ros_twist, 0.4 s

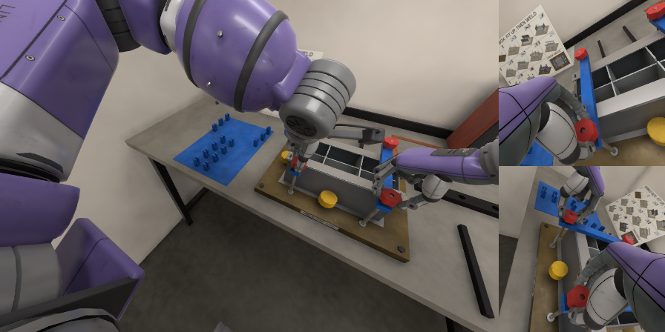R 490 -102 148, -1 -1 -100, 46 89 -1, 28, tips 15 26 124, 24 68 126, 6 69 125, -10 41 62. L 489 93 148, 0 1 -100, -96 -28 0, 28, tips 15 -26 124, 24 -69 125, 6 -68 125, -10 -40 63. Base. Camera 171 42 436, 60 36 -71, 52 -85 0

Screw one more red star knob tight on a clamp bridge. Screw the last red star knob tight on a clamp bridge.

right_twist: {linear: {x: -0.002, y: 0.000, z: -0.001}, angular: {x: 0.00, y: 0.01, z: -1.56}}
right_gripper: {position: 0.013}
right_thumb: {thumb_x: -0.002, thumb_y: -0.002, thumb_z: 0.002}
right_index: {index_x: 0.000, index_y: 0.000, index_z: 0.000}
right_middle: {middle_x: 0.000, middle_y: 0.000, middle_z: 0.000}
right_ring: {ring_x: 0.000, ring_y: 0.000, ring_z: -0.007}
left_twist: {linear: {x: 0.001, y: 0.001, z: 0.000}, angular: {x: 0.00, y: 0.00, z: -1.58}}
left_gripper: {position: 0.013}
left_thumb: {thumb_x: -0.001, thumb_y: 0.003, thumb_z: 0.002}
left_index: {index_x: 0.000, index_y: 0.000, index_z: 0.000}
left_middle: {middle_x: 0.000, middle_y: 0.000, middle_z: 0.000}
left_ring: {ring_x: 0.000, ring_y: -0.001, ring_z: -0.008}
cmd_vel: {linear: {x: 0.000, y: 0.000}, angular: {z: 0.000}}
